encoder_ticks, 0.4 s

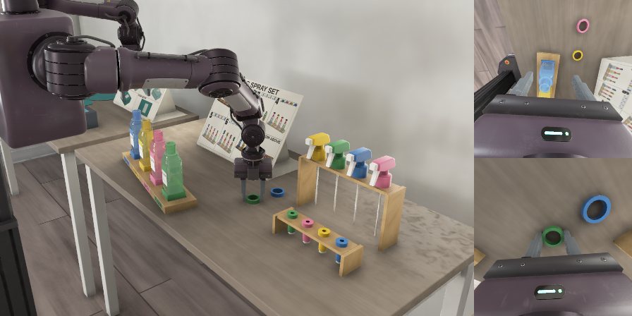R joints 86 19 -124 61 -56 12 -93, 576 -184 14, 0 0 -100, 76 -65 0, 42. L joints 123 59 -126 100 -80 14 27, 477 347 236, 0 0 -100, 98 -17 0, 80. Torso joints 779. Base. Camera -231 -1124 679, 57 72 -40, 78 -62 0
3023,2269,640,2744,1406,2185,994,42,3446,2725,618,3190,1135,2211,2356,80,779,0,0,2048

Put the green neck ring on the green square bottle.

3088,2320,671,2868,1360,2159,1038,32,3446,2726,618,3191,1135,2210,2356,80,779,0,0,2048
